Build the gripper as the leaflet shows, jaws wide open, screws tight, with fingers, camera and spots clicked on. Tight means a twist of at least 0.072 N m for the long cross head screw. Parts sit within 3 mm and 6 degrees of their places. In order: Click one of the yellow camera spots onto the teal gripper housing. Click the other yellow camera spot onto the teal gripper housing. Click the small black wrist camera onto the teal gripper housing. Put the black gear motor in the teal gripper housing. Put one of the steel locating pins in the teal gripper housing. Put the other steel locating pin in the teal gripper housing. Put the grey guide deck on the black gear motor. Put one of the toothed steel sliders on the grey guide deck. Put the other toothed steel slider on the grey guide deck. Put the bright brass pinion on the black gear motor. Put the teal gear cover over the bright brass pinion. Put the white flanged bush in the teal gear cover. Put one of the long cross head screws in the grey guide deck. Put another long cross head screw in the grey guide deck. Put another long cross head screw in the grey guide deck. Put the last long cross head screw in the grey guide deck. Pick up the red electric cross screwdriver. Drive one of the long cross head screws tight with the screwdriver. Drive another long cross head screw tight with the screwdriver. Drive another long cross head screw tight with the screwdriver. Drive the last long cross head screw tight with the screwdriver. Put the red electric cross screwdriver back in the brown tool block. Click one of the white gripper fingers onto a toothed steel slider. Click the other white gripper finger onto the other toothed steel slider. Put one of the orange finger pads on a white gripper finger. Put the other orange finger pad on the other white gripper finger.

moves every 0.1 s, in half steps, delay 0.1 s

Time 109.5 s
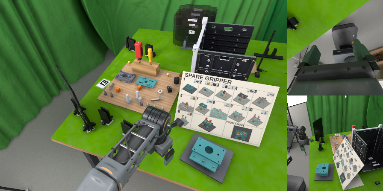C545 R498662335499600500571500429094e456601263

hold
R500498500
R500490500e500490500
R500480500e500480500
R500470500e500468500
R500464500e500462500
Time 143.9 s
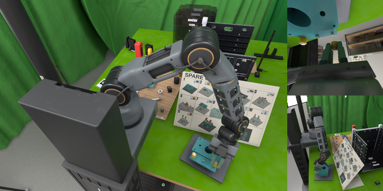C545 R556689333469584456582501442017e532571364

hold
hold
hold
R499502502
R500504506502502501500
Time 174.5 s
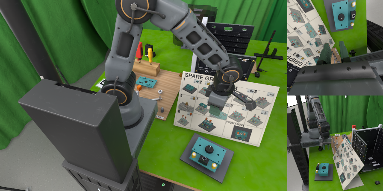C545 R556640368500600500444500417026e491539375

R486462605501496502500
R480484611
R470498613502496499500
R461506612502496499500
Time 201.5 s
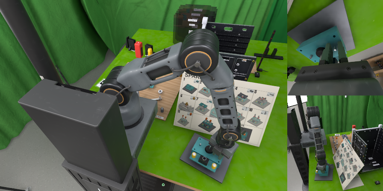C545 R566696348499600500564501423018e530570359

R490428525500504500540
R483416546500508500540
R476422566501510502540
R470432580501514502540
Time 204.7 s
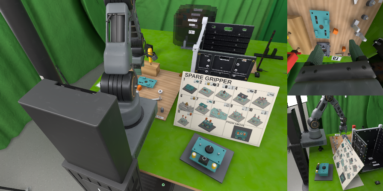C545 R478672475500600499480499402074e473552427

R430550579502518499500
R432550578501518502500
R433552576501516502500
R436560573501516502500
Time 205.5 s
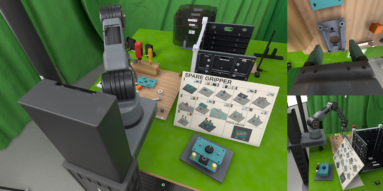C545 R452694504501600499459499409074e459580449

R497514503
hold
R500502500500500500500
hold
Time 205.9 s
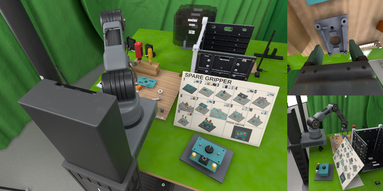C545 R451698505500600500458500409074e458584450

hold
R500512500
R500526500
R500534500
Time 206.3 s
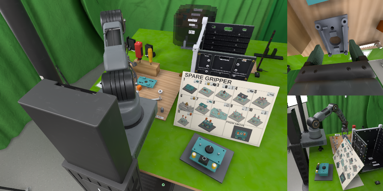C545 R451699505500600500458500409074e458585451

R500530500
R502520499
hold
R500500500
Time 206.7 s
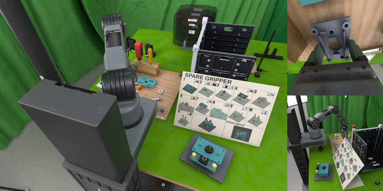C545 R451705505500600500458500409074e458590452

R500500500500500500460
R500500500500500500460
R500500500500500500460
hold
R500500500500500500460
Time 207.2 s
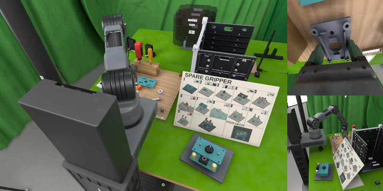C545 R451705505500600500458500409066e458590452

R500500500500500500460
R500500500500500500490
R500500500500500500490
R500500500500500500490
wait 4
R500494500
R501484498
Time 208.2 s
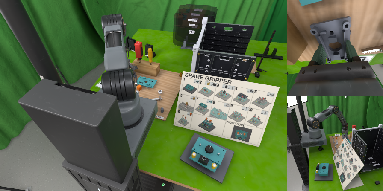C545 R451705505500600500458500409055e458590452

R510458489
R519434476
R533420460500502500500
R546420447
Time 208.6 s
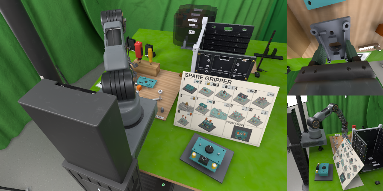C545 R453698503500600500458500409055e459582449

R554422438500502500500
R557426433498504501500
R560428430
R561430432
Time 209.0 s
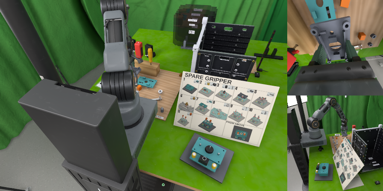C545 R463681491500600500456500410055e465564439

R561428432499502498500
R561428432499504498500
R561430432
R561430432498502501500
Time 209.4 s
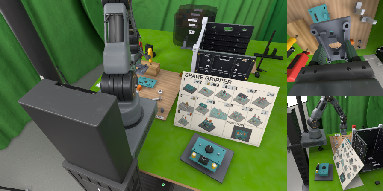C545 R476666477500600501454500411055e471550424

R561430432498502501500
R563430432
R563430432499502498500
R562430430499504498500
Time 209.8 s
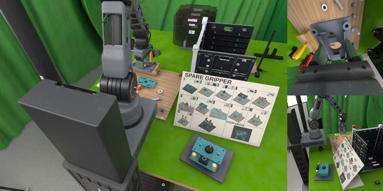C545 R488652463499600500453500412055e474541406

R562434428
R563440425498504501500
R566450422
R569460418498502499500
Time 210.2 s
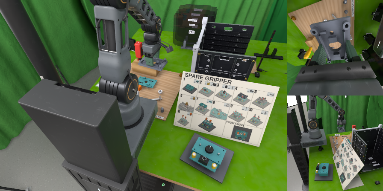C545 R501638448499600501451500413055e472536388

R572476413498502499500
R572490411498504499500
R570508411
R568522412499504498500
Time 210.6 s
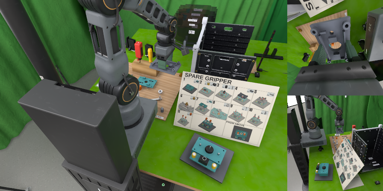C545 R516633430499600501449500414055e468535379

R564536413
R560546414498502499500
R558554414498502499500
R556556415
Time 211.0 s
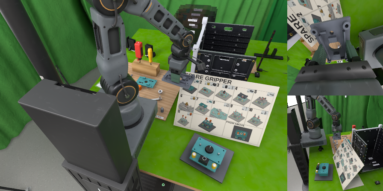C545 R529640412499600501447500415055e472535381

R552558414500504500500
R549556413
R549556412498502499500
R549556411498502499500
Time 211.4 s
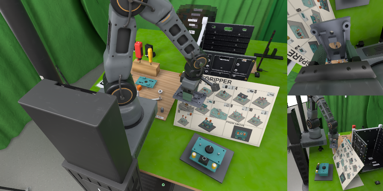C545 R540652395499600501446501416055e486537382

R544558410
R542556408498504501500
R539558407
R536560410499502498500
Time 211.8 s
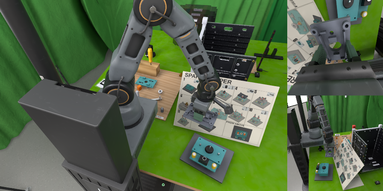C545 R549664376499600501444500417055e502543377

R531570415499502498500
R527578422
R519580445
R510572468
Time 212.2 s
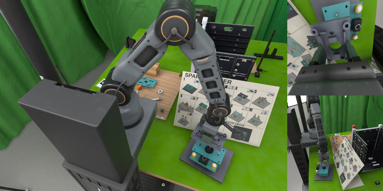C545 R556678359499600501443501418055e517553367

R505550486
R503526495
R499508498
R500500500500502500500
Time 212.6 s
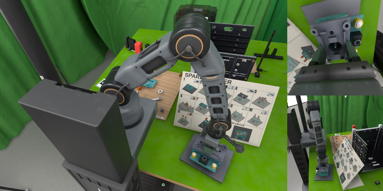C545 R557689354500600501443500418055e524562363

hold
R500500500
hold
R498502501
R500504500
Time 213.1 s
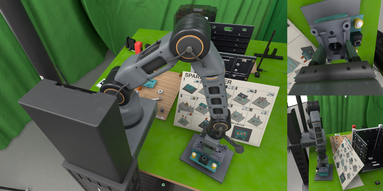C545 R557689354500600501442500419055e524562362

R500510500
R500514500
R500516500
R500514500
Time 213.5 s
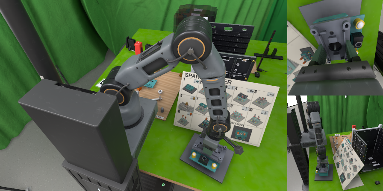C545 R557692354499600501442500419055e526563362

R500508500
hold
hold
R500502500500500500511
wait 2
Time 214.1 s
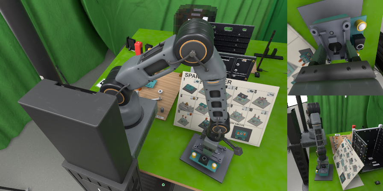C545 R557693354499600501442500419055e527565362

hold
hold
hold
R500494500
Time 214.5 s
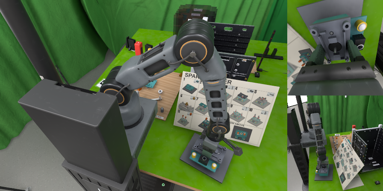C545 R557694354499600501442500419066e527565362

R500486500
R497466511500496500500
R493442529500492500500
R487428551500486500460
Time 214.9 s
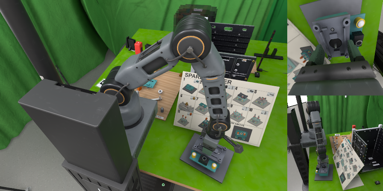C545 R557689356500600501443500418066e525562363

R477430570500482500460
R473438586500478500460
R471444593500474500500
R467446594501474502463
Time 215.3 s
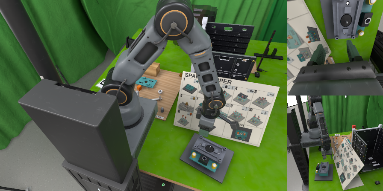C545 R552674371500600500456500410057e514551373

R464446592501474502500
R460444591501472502500
R458444592502472499500
R456446590502472499500
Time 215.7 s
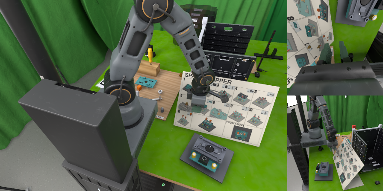C545 R544663390500600499474499403024e500542382

R453448589501472502500
R451452588501472502500
R447458589502470501500
R441468590502468501500
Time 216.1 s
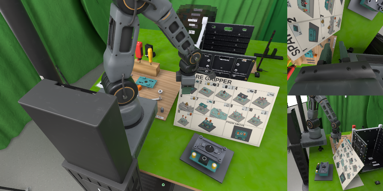C545 R534652409500600499494499400024e486538386

R435480592501468502500
R430492589501468502500
R428506587502466501500
R424520582502466501500
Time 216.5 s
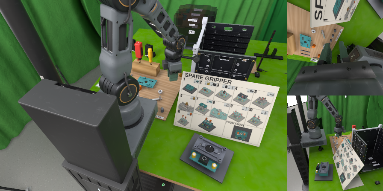C545 R520648427500600499518499402024e478536387

R423532578501468502500
R422540574501468502500
R419544571502468501500
R417546568502470501500
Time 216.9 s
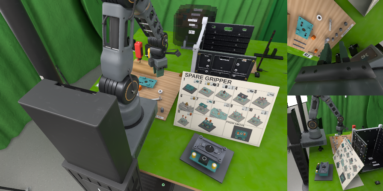C545 R504655443500600499541499409024e479538396

R415546564502470501500
R413546560500468500500
R412546557500470500500
R409546553502470501500
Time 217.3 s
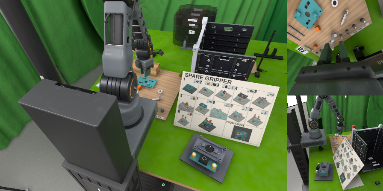C545 R486665455500600499560499420024e476542410

R408544551502470501500
R405544548501470502500
R402544545501470502500
R401544541501470502500
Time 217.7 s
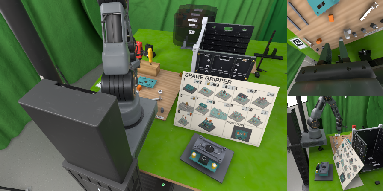C545 R467674465500600499576499435024e468549423

R401544539501470502500
R400544535501472502500
R399546533501472502500
R402548528502474501500
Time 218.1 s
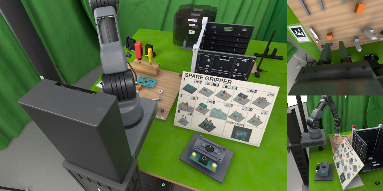C545 R446683473500600499588499452024e457558432

R405556525502476501500
R425558520500480500500
R452558513500486500500
R477544506
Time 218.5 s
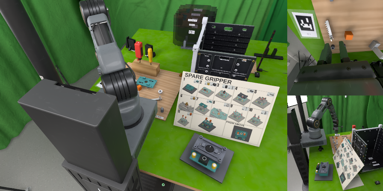C545 R429694477501600499594499467024e445569438

R492522502501498502500
hold
R500500500
hold
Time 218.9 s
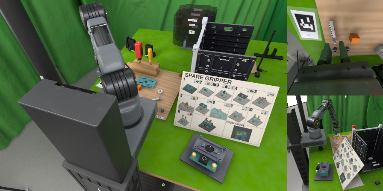C545 R427698478500600499595500468024e442573441

R500508500
R500520500
R500532500
R500538500
R500532500
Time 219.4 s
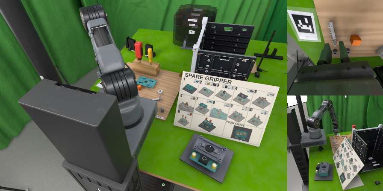C545 R427702478500600499595500468024e442576442

R500516500
hold
hold
R500500500500500500476
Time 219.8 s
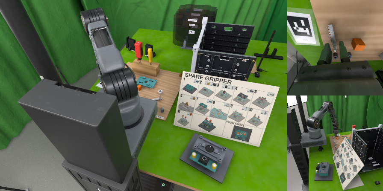C545 R427706478500600499595500468024e441580444

hold
hold
hold
hold
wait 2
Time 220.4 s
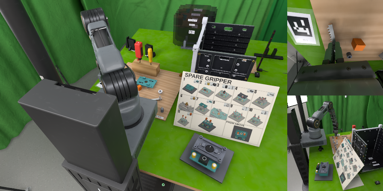C545 R427706478500600499595500468006e441580444

hold
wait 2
R500494500
R504484499
R513458494500504500500
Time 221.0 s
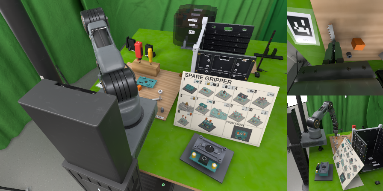C545 R427705478500600499595500468005e441579443

R527434487500510500500
R549422475500516500500
R567422466500522500500
R579426463500526500500
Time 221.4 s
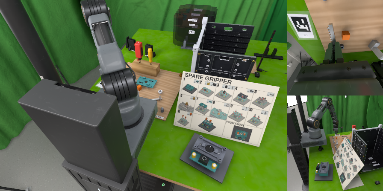C545 R434692474500600500592500460005e446568438

R585430463500526500500
R589432462499526498500
R590434464498528499500
R590434466498528499500
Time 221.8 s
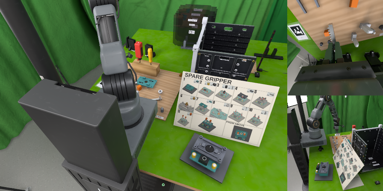C545 R452677466500600500582500443005e458554428

R590434466500526500500
R590434466500526500500
R590434466499528498500
R593434467498528499500
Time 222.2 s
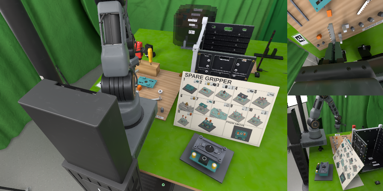C545 R471663459499600500570501428005e468544414

R592434465498526499500
R590434466499526498500
R588434464499528498500
R589434462498528499500
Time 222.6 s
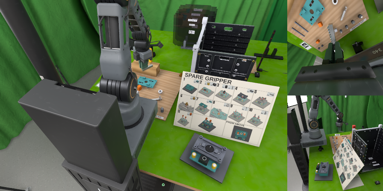C545 R487651453499600500556501417005e473538398

R589432462498528499500
R588434458499528498500
R589440454499528498500
R591452447499532498500
